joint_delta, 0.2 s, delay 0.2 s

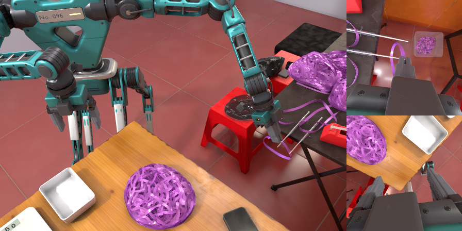R joints 90 -5 -79 69 -94 100 -107, 455 90 278, 0 0 -100, 0 -100 0, 94. L joints -11 85 -23 75 69 -34 48, 361 683 50, 33 34 -88, 71 -70 0, 1. Torso joints 55. Camera 1087 417 901, -71 -7 -70, 0 99 -10

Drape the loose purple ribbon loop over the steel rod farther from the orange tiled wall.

L454515480447607574413499
